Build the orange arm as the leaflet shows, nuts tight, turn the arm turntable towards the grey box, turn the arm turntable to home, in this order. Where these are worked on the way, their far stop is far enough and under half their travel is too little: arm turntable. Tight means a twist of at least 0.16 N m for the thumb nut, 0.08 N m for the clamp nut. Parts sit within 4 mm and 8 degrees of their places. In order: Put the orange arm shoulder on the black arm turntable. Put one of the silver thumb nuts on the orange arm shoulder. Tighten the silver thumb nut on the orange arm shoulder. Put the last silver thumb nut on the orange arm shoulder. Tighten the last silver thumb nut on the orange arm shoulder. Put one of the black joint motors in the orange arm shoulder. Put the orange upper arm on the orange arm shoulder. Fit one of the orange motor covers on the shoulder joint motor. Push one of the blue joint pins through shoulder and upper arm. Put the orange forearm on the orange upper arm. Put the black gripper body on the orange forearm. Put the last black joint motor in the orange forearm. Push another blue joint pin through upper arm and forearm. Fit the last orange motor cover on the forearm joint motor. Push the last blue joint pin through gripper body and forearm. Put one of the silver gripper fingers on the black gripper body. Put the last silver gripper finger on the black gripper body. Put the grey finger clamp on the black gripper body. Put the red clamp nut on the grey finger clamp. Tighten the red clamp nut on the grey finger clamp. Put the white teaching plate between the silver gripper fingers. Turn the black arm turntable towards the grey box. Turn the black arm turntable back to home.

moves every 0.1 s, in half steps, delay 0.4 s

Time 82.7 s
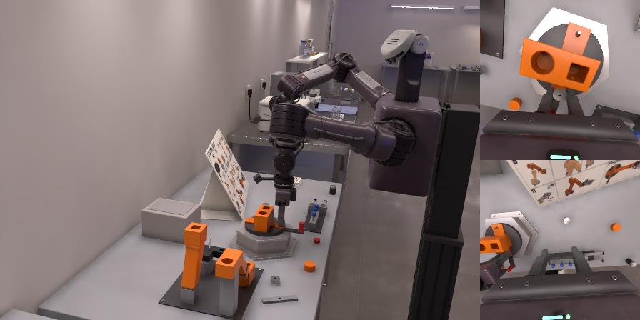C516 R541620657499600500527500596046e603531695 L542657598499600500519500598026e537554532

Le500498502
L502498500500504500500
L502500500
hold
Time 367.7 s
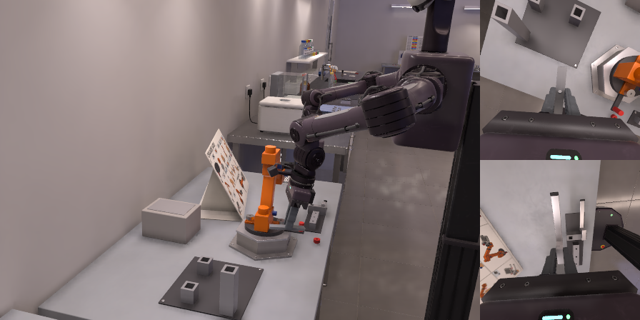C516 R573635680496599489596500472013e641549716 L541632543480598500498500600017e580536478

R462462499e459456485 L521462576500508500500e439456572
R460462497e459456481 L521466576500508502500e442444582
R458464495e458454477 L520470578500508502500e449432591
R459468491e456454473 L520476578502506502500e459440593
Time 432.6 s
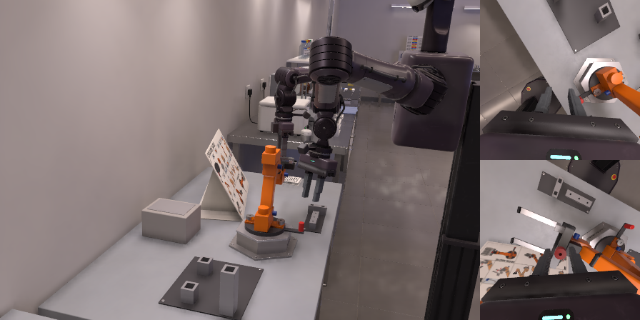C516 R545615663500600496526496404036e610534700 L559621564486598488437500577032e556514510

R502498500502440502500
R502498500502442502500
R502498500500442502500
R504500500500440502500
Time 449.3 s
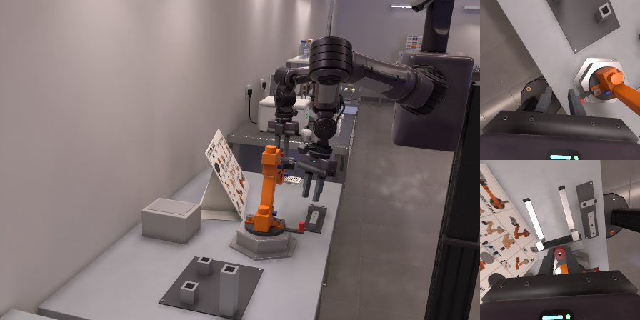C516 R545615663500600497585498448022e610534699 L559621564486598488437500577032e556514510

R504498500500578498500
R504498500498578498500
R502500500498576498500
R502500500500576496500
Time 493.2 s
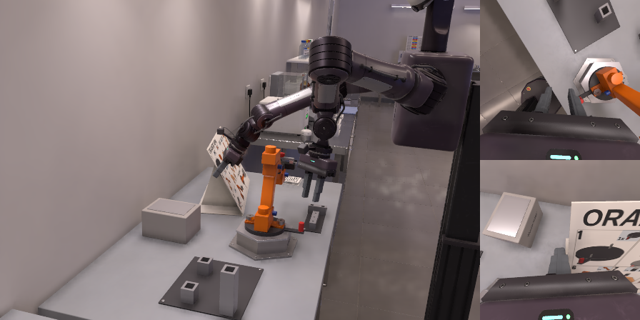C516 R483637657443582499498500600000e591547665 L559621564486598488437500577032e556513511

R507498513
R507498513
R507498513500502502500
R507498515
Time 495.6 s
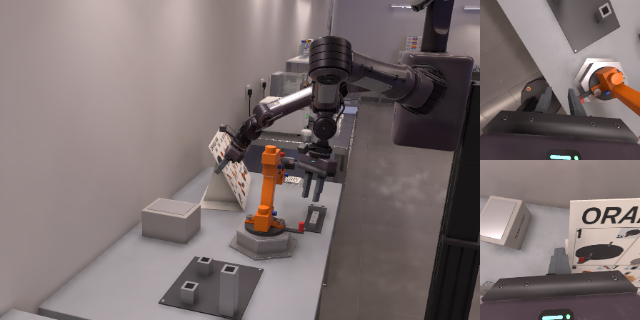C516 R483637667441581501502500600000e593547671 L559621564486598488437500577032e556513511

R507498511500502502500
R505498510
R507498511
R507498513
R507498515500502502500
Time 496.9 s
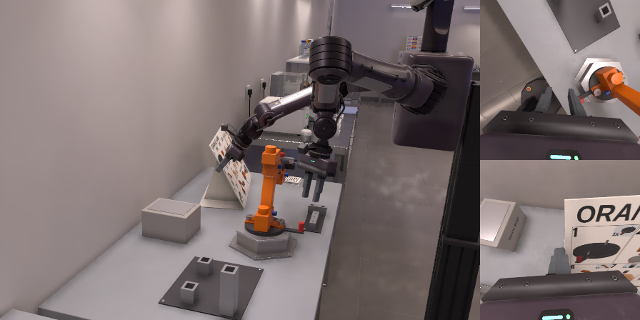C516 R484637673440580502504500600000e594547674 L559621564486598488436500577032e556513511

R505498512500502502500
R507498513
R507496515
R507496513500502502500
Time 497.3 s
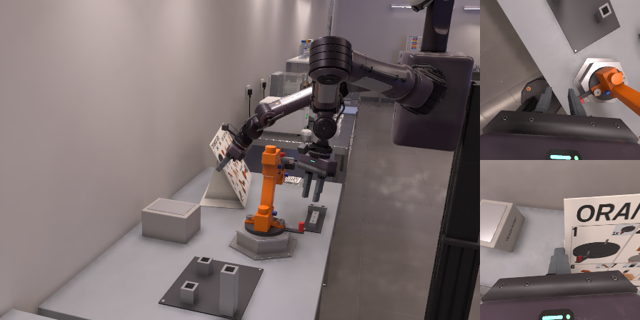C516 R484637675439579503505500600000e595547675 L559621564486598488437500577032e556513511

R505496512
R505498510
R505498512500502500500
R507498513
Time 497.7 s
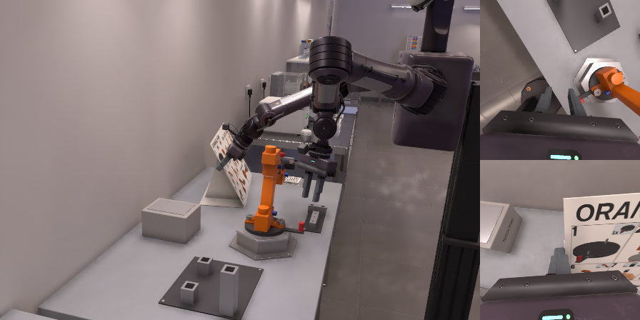C516 R484637678439579503506500600000e595548676 L559621564486598488437500577032e556513511

R507498511500502502500
R507498513
R505496512
R505496512
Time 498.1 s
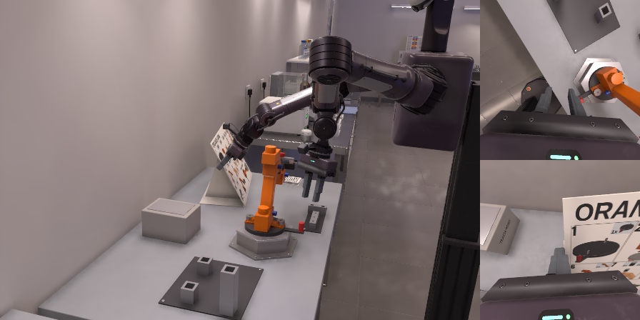C516 R484637681438579504507501600000e596548677 L559621564486598488437500577032e556513511

R505496510500502502500
R507498513
R505498510
R507498513
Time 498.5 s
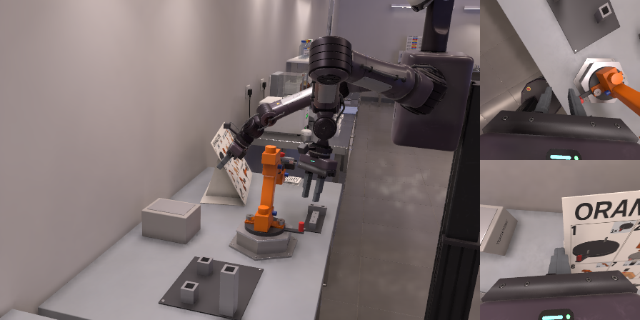C516 R485637683438578505508501600000e596548678 L559621564486598488437500577032e556513511

R507498511500502502500
R505498512
R505498510
R505498508
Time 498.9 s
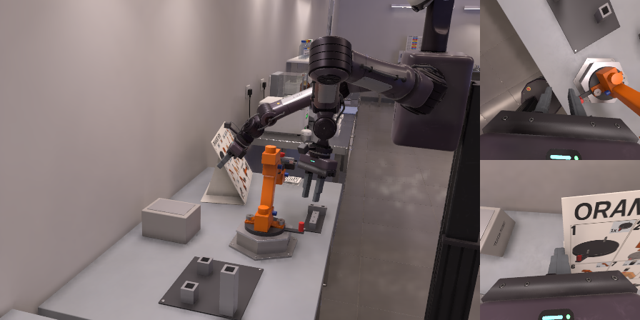C516 R485637686437578505509501600000e597548679 L559621564486598488437500577032e556513511

hold
hold
hold
hold
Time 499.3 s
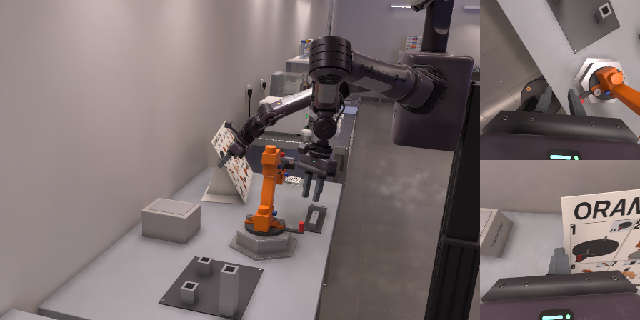C516 R485637688437577506510501600000e597549679 L559621564486598488436500577032e556513511

hold
R506496498
R506496496
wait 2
R516490497
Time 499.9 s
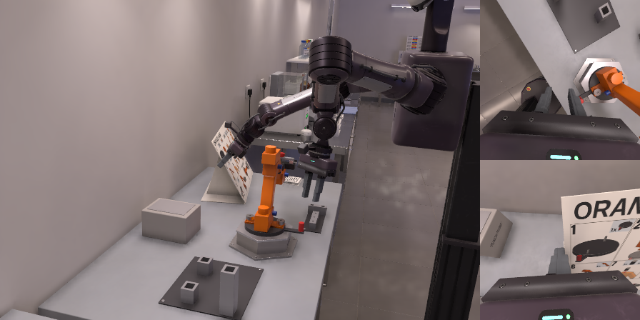C516 R485637688437577506510501600000e597549679 L559621564486598488437500577032e556513511

R533482492
R549472492e524456550
R560466496500502500514
R567472523500504498509
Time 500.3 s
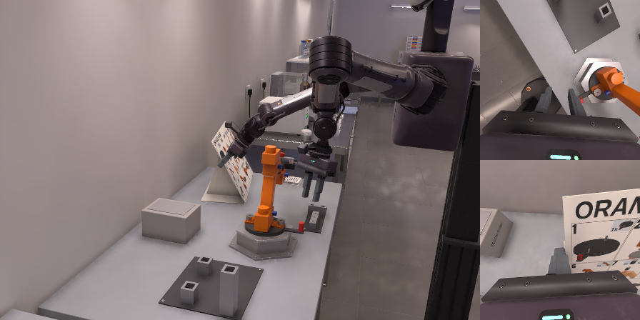C516 R485637688437577506510501600000e597548680 L559621564486598488437500577032e556513511

R566484551500506496516
R561492569500508496500
R559494572498508498519
R561496571498508498500e553504542
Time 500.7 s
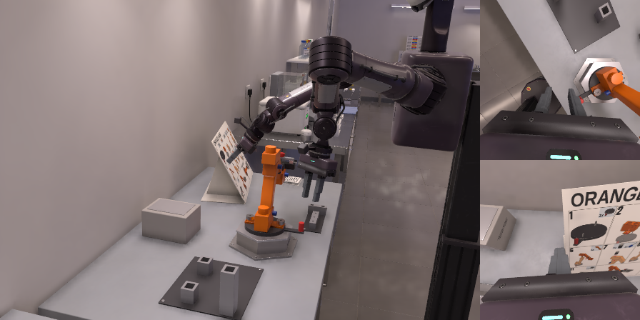C516 R496631687437577507511501599000e603539692 L559621564486598488437500577032e556514510

R561496571500508498523
R561496571500508496500
R559492568500508496508
R559494568500508498500
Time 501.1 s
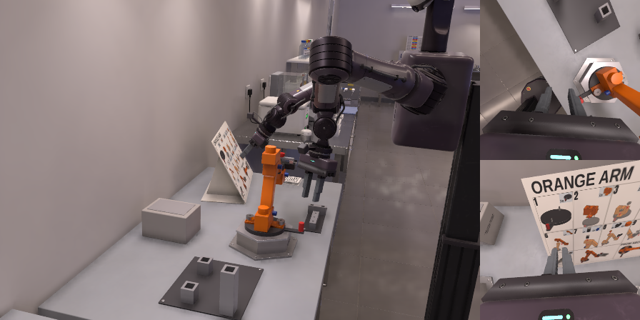C516 R509629702439578510517501599012e614534703 L559621564486598488436500577032e556514510

R559498568498508498508
R561502567498510496500
R563506565500508496509e545510515
R568514559500506498500
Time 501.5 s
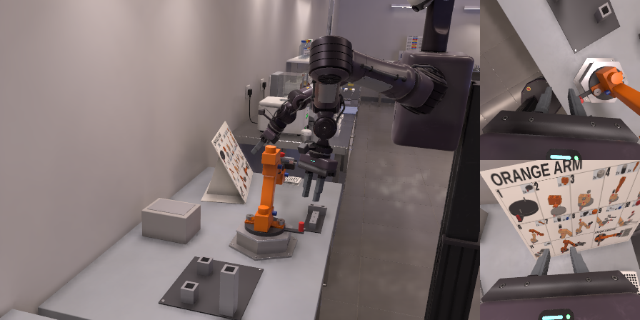C516 R522628718441580514523500597039e627533712 L559621564486598488437500577032e556513511

R570522555500504500510
R567528549500502500500
R567534547500500500509
R567538543500500500500
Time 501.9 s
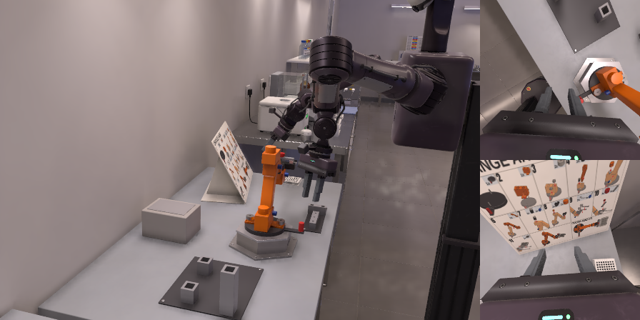C516 R536630734444581517530500596056e638534717 L559621564486598488437500577032e556514510

R569542537500500500509
R568544535e532522500
R568546535502500500509
R568546533
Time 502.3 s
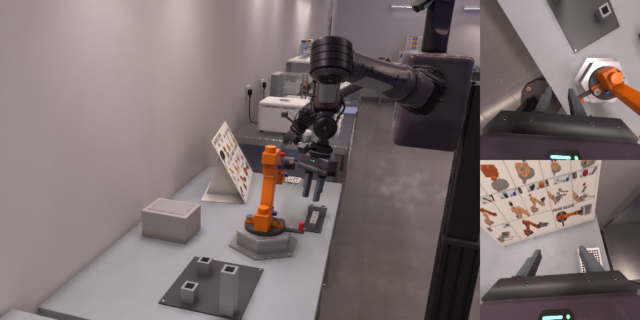C516 R551637745444581518531500595075e649536719 L559621564486598488436500577032e556514510

R568546533500500500510
R566548531
R560554528
R543558517
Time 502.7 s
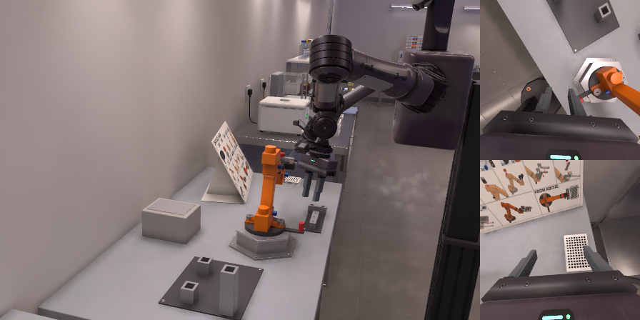C516 R566648754445581518531500595093e657540720 L559621564486598488437500577032e556513511

R525560508
R512550501
R506536496
R504518496
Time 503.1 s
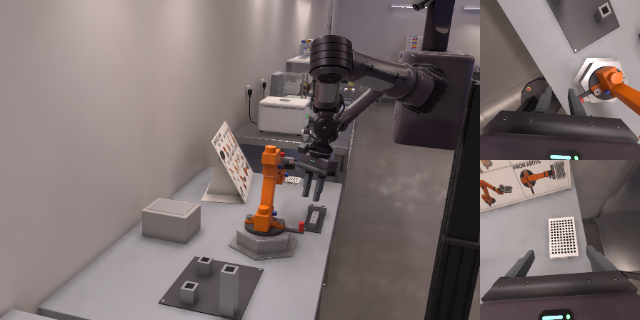C516 R579660761445581518531500595103e660545719 L559621564486598488437500577032e556513511

hold
hold
hold
hold
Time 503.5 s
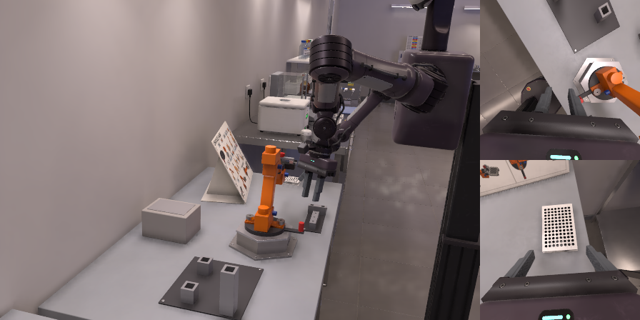C516 R582670762445581517531500595103e655552717 L559621564486598488436500577032e556513511

hold
R498498496
R496498496
hold
hold
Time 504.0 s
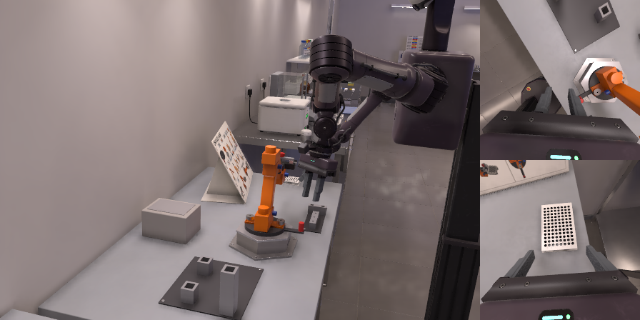C516 R582671762445581518531500595103e655553717 L559621564486598488437500577032e556513511

R502496498
R500498498
R500502498500500500503
R498504498
R496506500
R496508500500502500497
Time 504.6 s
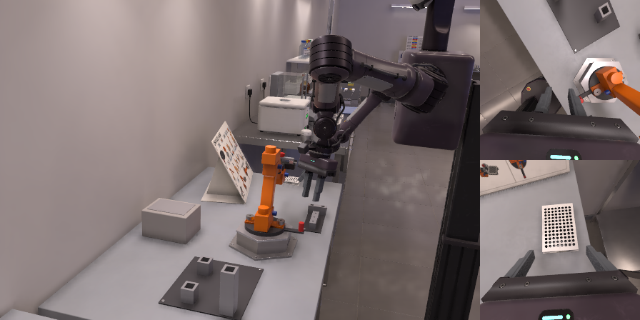C516 R581671762445581518531500595103e655553717 L559621564486598488437500577032e556513511

R496508500
R498506500500500500493
R498506498
R498506498
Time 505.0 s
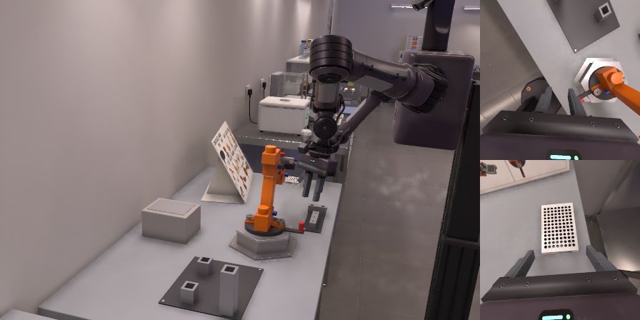C516 R581672762445581518531500595103e653555716 L559621564486598488437500577032e556513511

R498506498
R500504498
R500500498
R500498498502500500503
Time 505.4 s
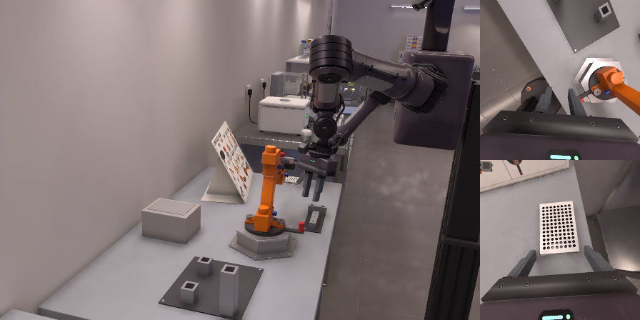C516 R580674762445582518531501595096e651557715 L559621564486598488437500577032e556513511

hold
R502498498500500500500
R502496498
R502496498500500500496
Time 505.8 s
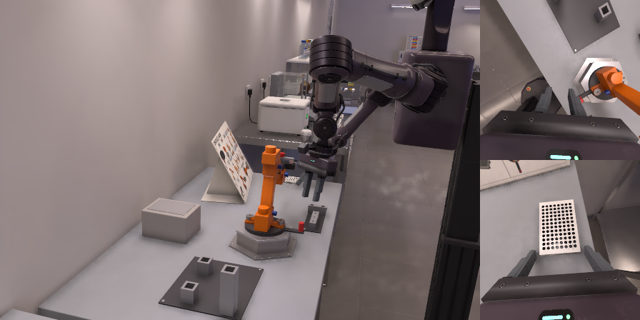C516 R579676763445582518531501595096e650559715 L559621564486598488437500577032e556513511

hold
hold
R500498496500500500460
R500498496500500500460
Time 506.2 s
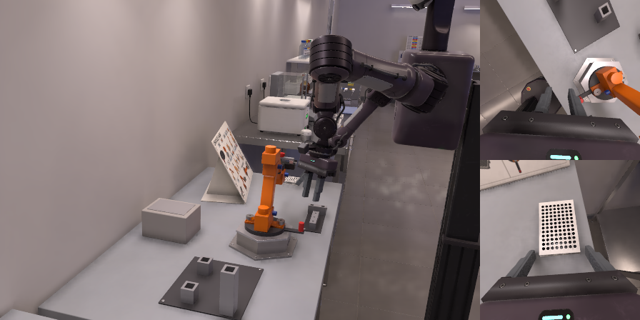C516 R579676762445582518531500595099e650559715 L559621564486598488437500577032e556513511

R502496498500500500460
R502496498500500500490
R500496498500500500490
R500496496500500500490
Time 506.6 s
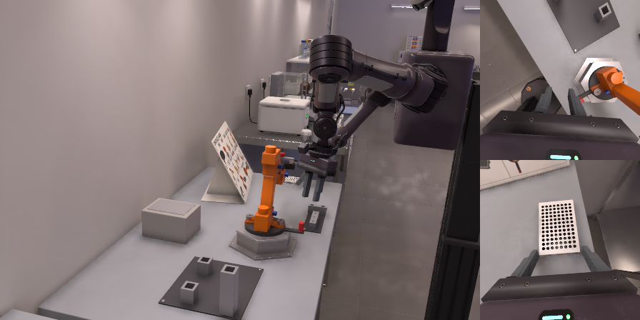C516 R579676763445582518531500595081e650559715 L559621564486598488437500577032e556513511

hold
R502498498
hold
hold
hold
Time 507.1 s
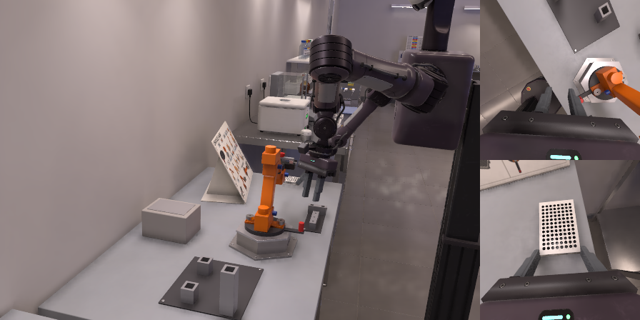C516 R579676762445582518531501595080e650559715 L559621564486598488437500577032e556513511

R500494496
R500490496
R500484496
R500482494
R502482494
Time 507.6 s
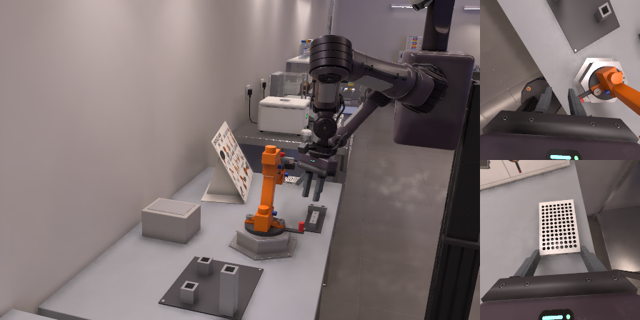C516 R579676763445582518531500595080e650559715 L559621564486598488437500577032e556513511

R500480496
R500480496
R500482496
R500486496
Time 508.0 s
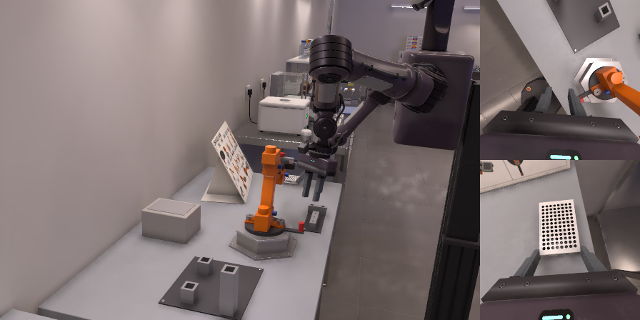C516 R579674762445582518531500595080e652556716 L559621564486598488437500577032e556513511

R500488496
hold
hold
hold
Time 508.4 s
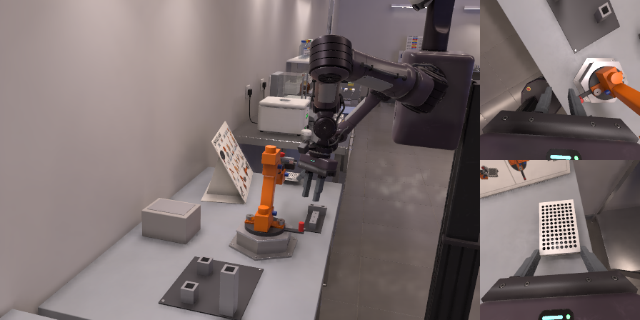C516 R579670762445582518531500595080e654553717 L559621564486598488437500577032e556513511

R502486494
R503474488
R501464482
R502454478
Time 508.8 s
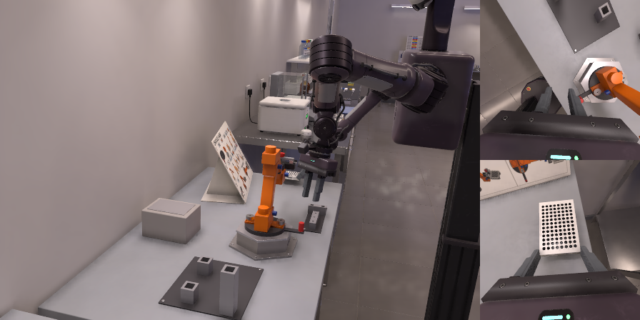C516 R579669762445582518531500595080e654552717 L559621564486598488436500577032e556513511

R502444474
R502440472
R502440470
R500442468
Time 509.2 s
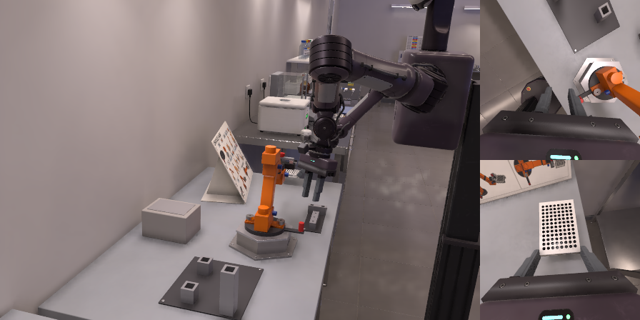C516 R579664760445582518531500595080e658548719 L559621564486598488437500577032e556513511

R500444466
R499444464
R499446462
R497448458
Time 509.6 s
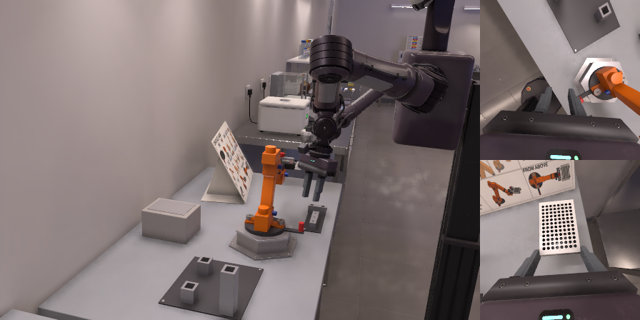C516 R580652754445582518531500595080e667541720 L559621564486598488436500577032e556513511

R495452454
R494454451498498502500
R494460447
R492462445498498502500
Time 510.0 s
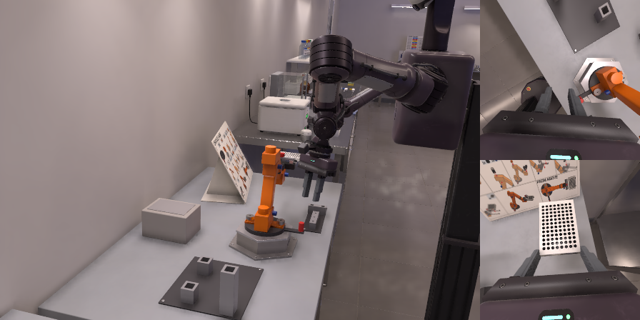C516 R579640746445582518531500595080e676537719 L559621564486598488436500577032e556513511

R494466443498498502500
R492468441
R490470439498498500500
R490470439498498500500
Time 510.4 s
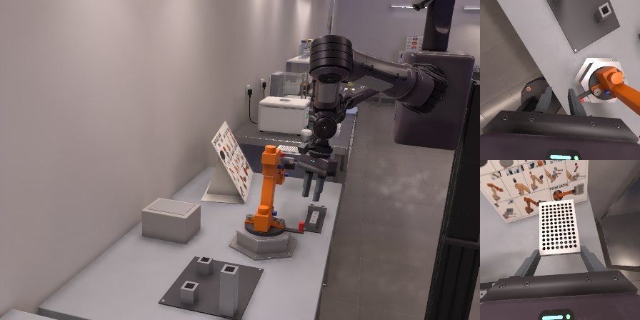C516 R578630736444581516530501595080e682535718 L559621564486598488436500577032e556513511

R490470439498498502500
R488472439498498502500
R489476437498498502500
R489482437498498500500
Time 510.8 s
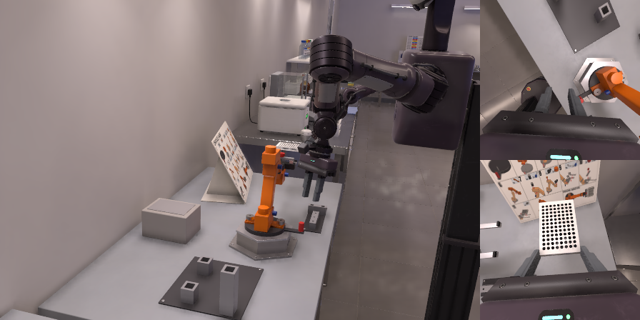C516 R576623723444581515529503596080e684534717 L559621564486598488436500577032e555513511

R487488437498498500500
R485494437
R485500435
R483504437
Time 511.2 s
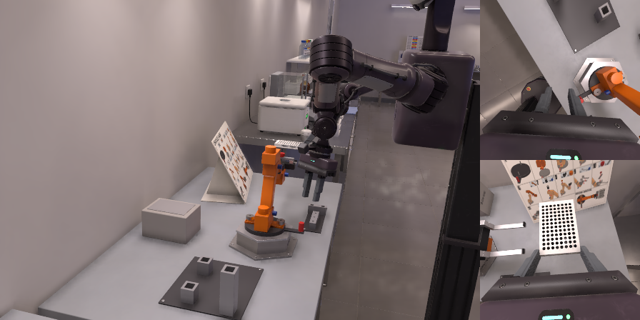C516 R574617710443581512528505596080e683534718 L559621564486598488436500577032e555513511

R483508437e439502508
R485512437e435500505
R486512443
R490516451
